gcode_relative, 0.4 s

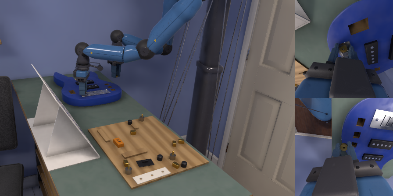R 394 -127 110, 0 0 -100, 79 62 0, 24. L 579 27 70, 0 0 -100, -21 -98 0, 33. Base. Camera 553 1440 652, -20 -90 -40, -98 19 7

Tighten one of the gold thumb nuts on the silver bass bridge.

T1 G91 G1 X0.0 Y0.0 Z0.0 A0.0 B0.0 C0.0 S9.3
T2 G91 G1 X0.5 Y0.2 Z0.3 A-0.4 B-0.1 C50.6 S33.2
